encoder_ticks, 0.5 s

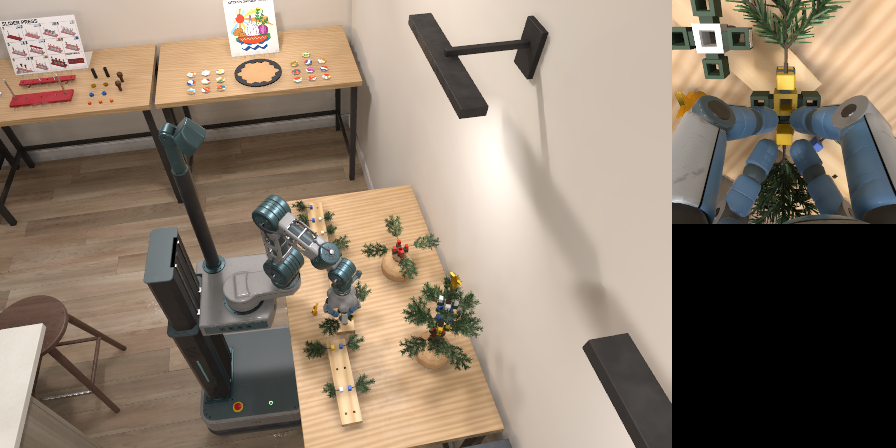R joints -5 44 -12 134 0 57 50, 415 -140 125, 0 0 -100, 2 -100 0, 22, tips 0 -20 157, 20 0 157, 0 21 157, -21 0 157. Torso joints 594. Base. Camera 303 -984 1665, 7 63 -77, 99 -12 -1
1995,2543,1916,3574,2050,2700,2616,22,0,-20,157,20,0,157,0,21,157,-21,0,157,594,0,0,2048

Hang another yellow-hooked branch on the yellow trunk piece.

2041,2602,1891,3464,2046,2840,2760,23,0,-21,157,21,0,157,0,21,157,-21,0,157,594,0,0,2048
